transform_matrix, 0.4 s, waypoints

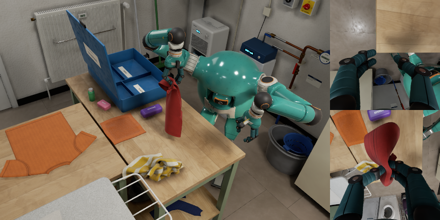R 483 -173 1129, 6 -1 -100, -73 68 -5, 0, tips 0 -7 141, 12 10 145, -12 10 145. L 477 205 962, -9 -16 -98, -46 -87 18, 39, tips 0 28 146, 12 -28 147, -12 -28 147. Base. Camera 1546 273 1925, -70 -31 -64, -44 90 4
right matrix: -0.676 -0.735 0.059 0.483 -0.737 0.676 -0.007 -0.173 -0.035 -0.049 -0.998 1.129; gripper: 0.000; thumb: 0.000 -0.007 0.141; index: 0.012 0.010 0.145; middle: -0.012 0.010 0.145
left matrix: 0.885 -0.458 -0.085 0.477 -0.466 -0.870 -0.160 0.205 -0.001 0.182 -0.983 0.962; gripper: 0.039; thumb: 0.000 0.028 0.146; index: 0.012 -0.028 0.147; middle: -0.012 -0.028 0.147
base: 0.000 0.000 0.000

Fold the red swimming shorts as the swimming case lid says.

right matrix: -0.868 -0.493 0.052 0.487 -0.494 0.869 -0.009 -0.172 -0.041 -0.034 -0.999 1.127; thumb: 0.000 0.015 0.128; index: 0.012 -0.011 0.134; middle: -0.012 -0.011 0.135
left gripper: 0.038
